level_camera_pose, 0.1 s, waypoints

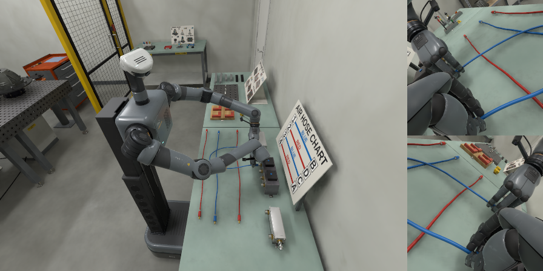R 236 956 836, 0 100 0, 7 0 100, 4, tips 18 38 123, 24 56 125, 6 60 125, -14 43 57. L 253 954 1000, 0 100 0, 14 0 99, 4, tips 19 -36 123, 24 -55 125, 6 -58 125, -14 -42 57. Base. Camera 1012, -5 64 77, 100 8 0
R559739459500600500507500600004t500500500i500500500m500500500r500500500 L563738500500600500514500599004t500500500i500500500m500500500r500500500 B500500500

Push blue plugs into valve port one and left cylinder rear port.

R559739459500600500507500600000t499496500i501506500m500503499r500498507 L563739500499600500513500599000t498503500i501491500m500495499r500502508 B500500501
